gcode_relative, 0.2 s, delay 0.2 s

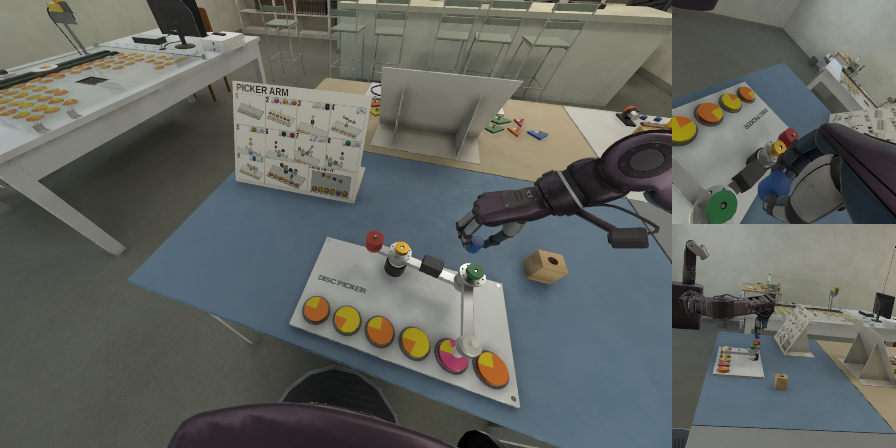R 396 -190 182, 1 0 -100, 5 100 0, 17, tips 12 23 104, 20 54 105, 5 52 105, -8 36 47, -18 35 43. Base. Camera 125 12 512, 62 12 -78, 19 -98 0

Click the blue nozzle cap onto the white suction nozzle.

G91 G1 X-44.2 Y0.0 Z-5.1 A-0.1 B0.1 C10.9 S2.2
